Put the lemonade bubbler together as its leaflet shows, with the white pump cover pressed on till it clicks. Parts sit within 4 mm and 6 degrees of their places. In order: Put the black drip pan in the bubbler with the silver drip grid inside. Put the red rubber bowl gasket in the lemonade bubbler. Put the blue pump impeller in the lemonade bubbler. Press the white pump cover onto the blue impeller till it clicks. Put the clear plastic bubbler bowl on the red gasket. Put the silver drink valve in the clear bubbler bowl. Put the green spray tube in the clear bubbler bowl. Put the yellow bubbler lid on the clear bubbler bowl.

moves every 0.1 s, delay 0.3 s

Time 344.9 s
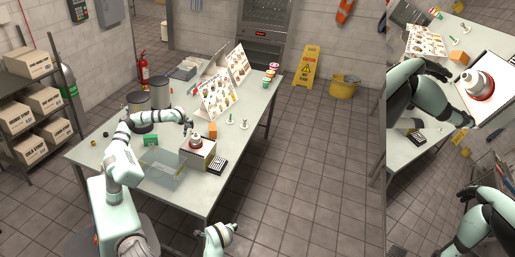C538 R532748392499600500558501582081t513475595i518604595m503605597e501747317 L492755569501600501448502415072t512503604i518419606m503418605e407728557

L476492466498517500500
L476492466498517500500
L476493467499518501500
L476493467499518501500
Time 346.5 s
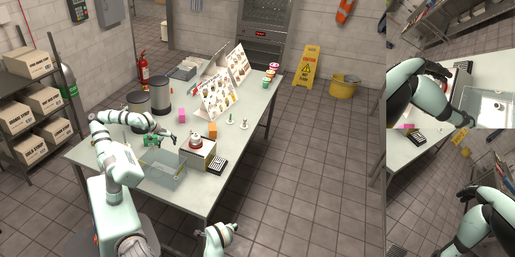C538 R532748392499600500558501582081t513475595i518604595m503605597e501747317 L467748532500600500406500466072t512503604i518419606m503418605e374716546

B506482523
B509477529
B511472536
B512467542
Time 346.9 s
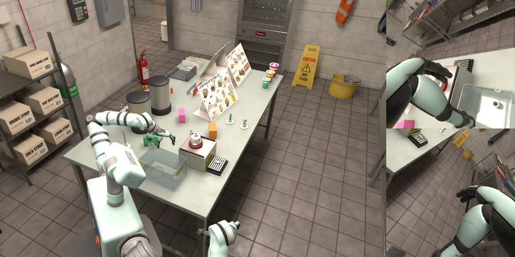C538 R537748394499600500553501584081t513475595i518604595m503605597e510747317 L465748531500600500408500461072t512503604i518419606m503418605e372716540

L500498498 B514463548
B516459554
B517455558
B519452563
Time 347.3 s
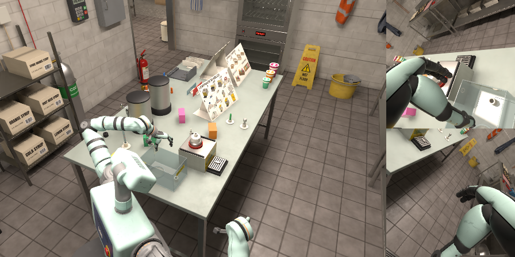C538 R553748401499600500540501592081t513475595i518604595m503605597e534747320 L461748525500600500415500448072t512503604i518419606m503418605e368716523

B521448567
B522445571
B523443574
B524442577
